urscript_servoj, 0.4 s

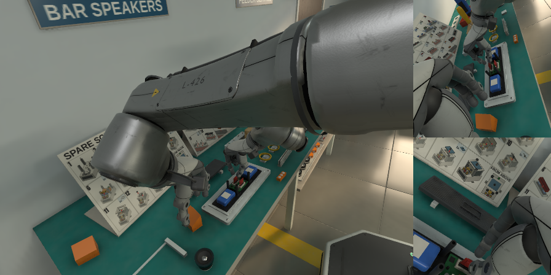R joints 80 2 -94 83 40 -87 118, 602 196 77, 5 -1 -100, 98 -20 5, 0, tips 17 39 134, 17 62 136, 7 47 80, -11 44 71. L joints 84 89 -96 88 144 -63 -81, 566 486 218, 0 0 -100, -21 98 0, 66, tips 12 -10 134, 26 -92 135, 7 -92 135, -11 -44 71. Torso joints 705. Base. Camera 347 744 565, 48 -73 -49, -86 -49 -11
servoj([1.3912, 0.0386, -1.6429, 1.4461, 0.7050, -1.5212, 2.0576]) # right
rq_move(255) # right
set_thumb([0.017, 0.039, 0.134]) # right
set_index([0.017, 0.062, 0.136]) # right
set_middle([0.007, 0.047, 0.080]) # right
set_ring([-0.011, 0.044, 0.071]) # right
servoj([1.4593, 1.5610, -1.6703, 1.5433, 2.5090, -1.0936, -1.4073]) # left
rq_move(92) # left
set_thumb([0.012, -0.010, 0.134]) # left
set_index([0.026, -0.092, 0.135]) # left
set_middle([0.007, -0.092, 0.135]) # left
set_ring([-0.011, -0.044, 0.071]) # left
set_torso([0.705])
set_base([0.000, 0.000, 0.0000])

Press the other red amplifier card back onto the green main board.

servoj([1.3863, 0.0374, -1.6464, 1.4356, 0.6995, -1.5120, 2.0547]) # right
rq_move(254) # right
set_thumb([0.016, 0.039, 0.134]) # right
set_index([0.017, 0.063, 0.136]) # right
set_middle([0.007, 0.047, 0.079]) # right
set_base([0.000, 0.000, 0.0004])
